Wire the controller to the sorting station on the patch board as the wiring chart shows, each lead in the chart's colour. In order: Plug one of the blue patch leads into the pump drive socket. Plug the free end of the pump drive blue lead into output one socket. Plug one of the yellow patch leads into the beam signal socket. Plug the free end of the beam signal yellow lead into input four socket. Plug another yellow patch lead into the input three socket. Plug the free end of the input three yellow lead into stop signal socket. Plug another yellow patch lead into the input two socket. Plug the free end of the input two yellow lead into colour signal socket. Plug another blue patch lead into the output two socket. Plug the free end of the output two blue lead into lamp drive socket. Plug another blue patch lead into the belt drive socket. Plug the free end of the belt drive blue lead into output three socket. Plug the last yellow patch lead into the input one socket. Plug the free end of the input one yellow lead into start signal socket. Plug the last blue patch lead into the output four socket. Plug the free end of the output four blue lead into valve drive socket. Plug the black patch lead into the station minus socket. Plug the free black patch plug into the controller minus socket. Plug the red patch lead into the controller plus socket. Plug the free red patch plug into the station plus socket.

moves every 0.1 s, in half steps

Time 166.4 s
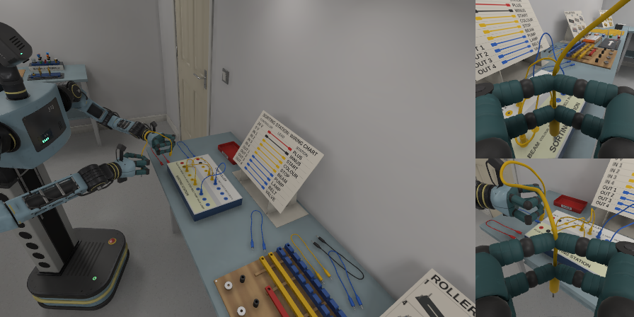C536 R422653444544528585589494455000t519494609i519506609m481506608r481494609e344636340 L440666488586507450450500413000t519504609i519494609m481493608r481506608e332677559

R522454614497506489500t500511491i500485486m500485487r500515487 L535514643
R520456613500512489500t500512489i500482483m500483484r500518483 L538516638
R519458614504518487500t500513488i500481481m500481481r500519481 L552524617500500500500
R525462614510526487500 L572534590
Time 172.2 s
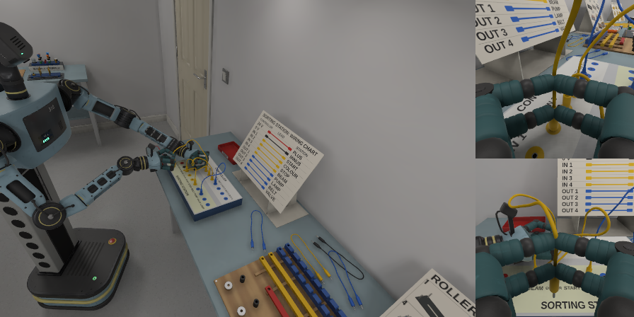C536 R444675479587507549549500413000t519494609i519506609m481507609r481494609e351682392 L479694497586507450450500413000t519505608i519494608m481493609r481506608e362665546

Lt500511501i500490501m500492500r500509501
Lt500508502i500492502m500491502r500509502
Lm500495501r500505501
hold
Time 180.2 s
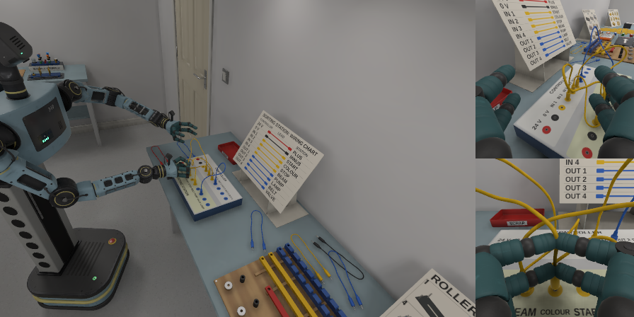C536 R459692489587506550550499413000t519495608i519506609m481507609r481493610e349681418 L451670525586507450450500413084t519550631i519450631m481450631r481550631e333651579

Rt500512489i500481481m500481480r500519480
Rt500513488i500481480m500480479r500520479
hold
hold
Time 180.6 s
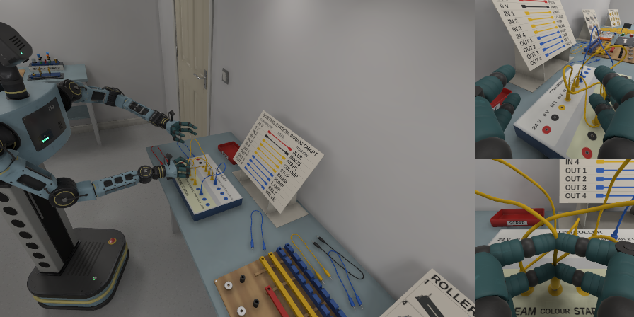C536 R459692489587506550550499413000t519495608i519506609m481507609r481493610e349681418 L451670525586507450450500413084t519550631i519450631m481450631r481550631e333651579

R498496496
R497488497
R497480497
R497472497t500511490i500483483m500482482r500518481
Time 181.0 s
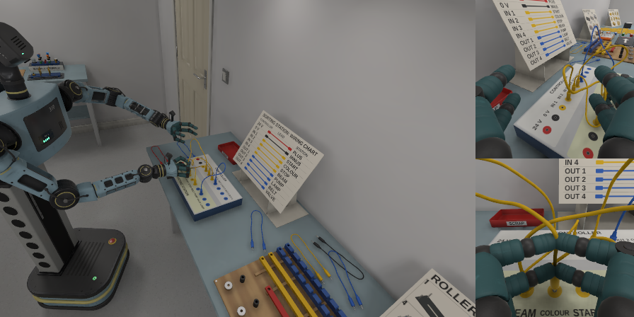C536 R460692489587507549549500413000t519495608i519506609m481506609r481493610e350681416 L451670525586507450450500413084t519550631i519450631m481450631r481550631e333651579

R499470499t500513489i500481481m500480479r500520479
R501476499t500510492i500484485m500483484r500517484
R506480503t500508494i500487489m500487488r500514488
R509482503t500506496i500490492m500490491r500511491
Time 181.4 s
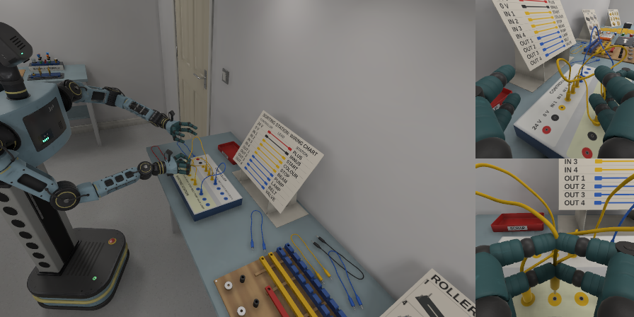C536 R460687489587507549549500413000t519495608i519506609m481507609r481493610e353680413 L451670525586507450450500413084t519550631i519450631m481450631r481550631e333651579

R506486503
hold
hold
hold
hold
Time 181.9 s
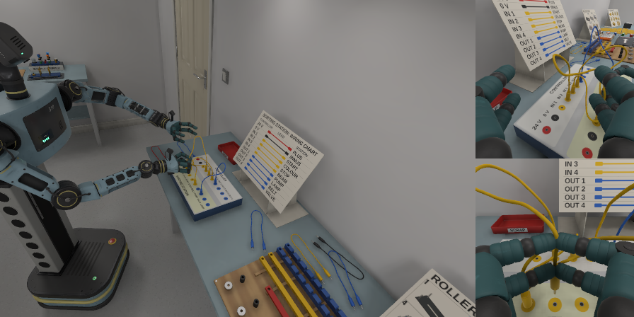C536 R461686489587507549549500413000t519495608i519506609m481507609r481493610e354679413 L451670525586507450450500413084t519550631i519450631m481450631r481550631e333651579

R499498499
Re514492488
Re523486478
R496502496
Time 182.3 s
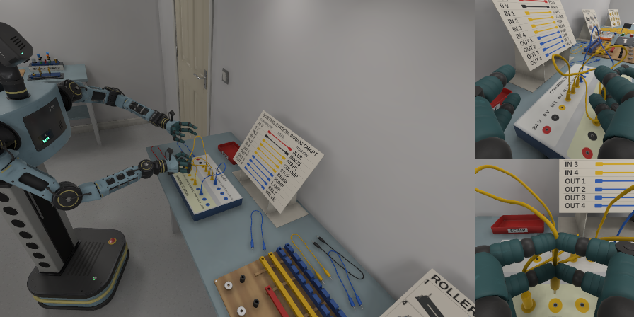C536 R461686489587507549549500413000t519495608i519506609m481507609r481493610e356678411 L451670525586507450450500413084t519550631i519450631m481450631r481550631e333651579

R488510492
R484516491
R487518493
R497514497
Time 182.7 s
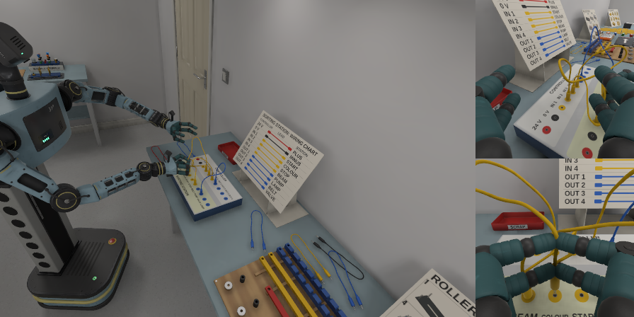C536 R459688488587507549549500413000t519495608i519506609m481507609r481493610e355679410 L451670525586507450450500413084t519550631i519450631m481450631r481550631e333651579

R503514500
R504512501
R500508500
R496506499
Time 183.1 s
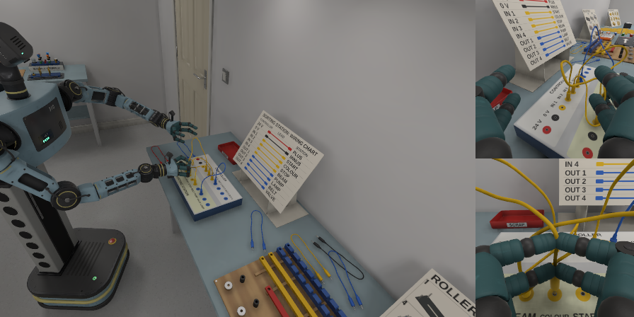C536 R460691489587507549550500413000t519495608i519506609m481507609r481493610e353679413 L451670525586507450450500413084t519550631i519450631m481450631r481550631e333651579

R494506497
R493508496
R496510496t500507495i500489491m500489491
R496514496t500508494i500487489m500487489r500513489
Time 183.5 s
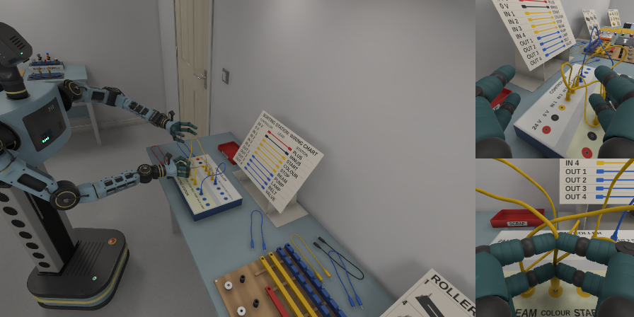C536 R459692489587507549550500413000t519495608i519506609m481507609r481494610e352680414 L451670525586507450450500413084t519550631i519450631m481450631r481550631e333651579

R497518497t500509492i500485486m500485486r500515486
R496520496t500511491i500484484m500483484r500517484
R496522496t500512490i500482482m500482482r500518482
Rt500513488i500481480m500480479r500520479
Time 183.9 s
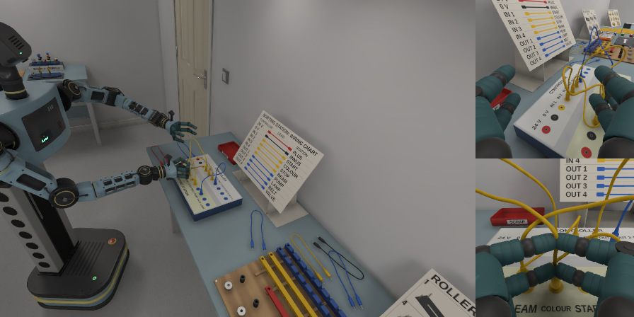C536 R459694489587506550550499413000t519495608i519506609m481507610r481494609e350681417 L450670524586507450450500413084t519550631i519450631m481450631r481550631e333651579

R498514496
hold
hold
R500494494
R500480494
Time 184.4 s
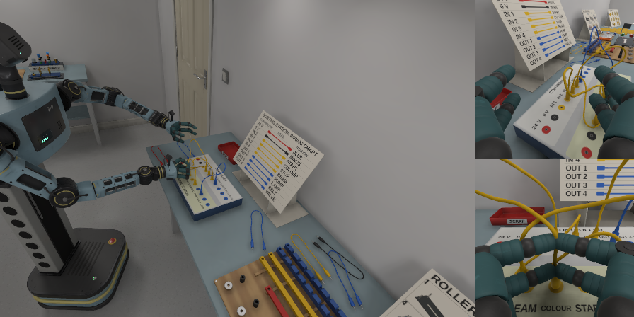C536 R459694489587507549550499413000t519495608i519506609m481507610r481494609e350680417 L450670525586507450450500413084t519550631i519450631m481450631r481550631e333651579

R500470494e517496467
R497464497e515494478
R496460499e514492488
R500466500e515490495
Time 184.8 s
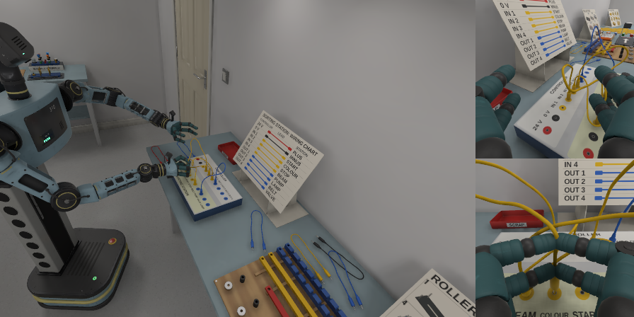C536 R460689489587507549549500413000t519495608i519506609m481506609r481494609e353680412 L451670525586507450450500413084t519550631i519450631m481450631r481550631e333651579

R506478503t500510492i500484485m500483484r500517484e513490504
R511484502t500508494i500487489m500487488r500513488e512490508
Rt500506496i500490493m500490492r500510492e507492507
R501492499i500490492
